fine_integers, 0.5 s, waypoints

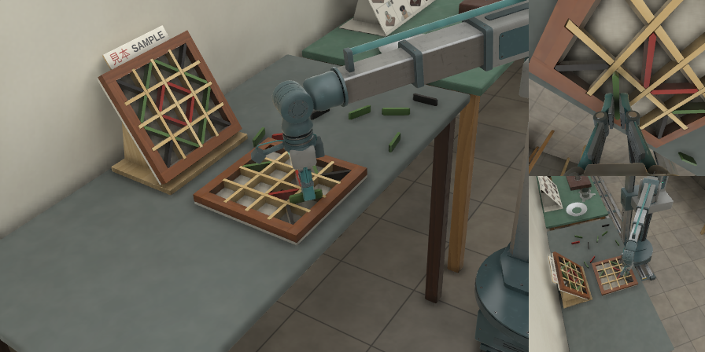R 623 -410 49, -6 6 -100, -70 -71 0, 7. Camera 1592 309 910, -63 -54 -56, -61 79 -9
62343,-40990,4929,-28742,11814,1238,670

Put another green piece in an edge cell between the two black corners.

62235,-40944,3045,-29048,11936,8,0
